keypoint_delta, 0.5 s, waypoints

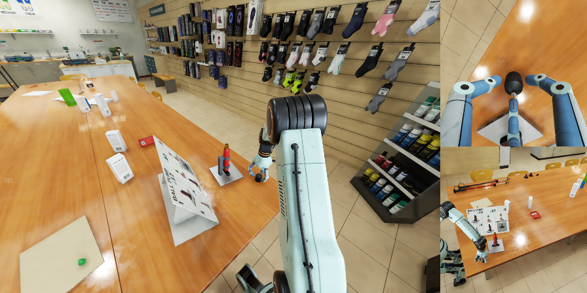R 216 608 560, 0 100 0, -67 0 -74, 48, tips 0 -33 147, 28 15 147, -28 16 147. Base. Camera 650, 0 59 80, 100 0 0

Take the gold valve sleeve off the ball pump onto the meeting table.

R480406504504501502498501495t500500500i501500500m500500500 B500500500
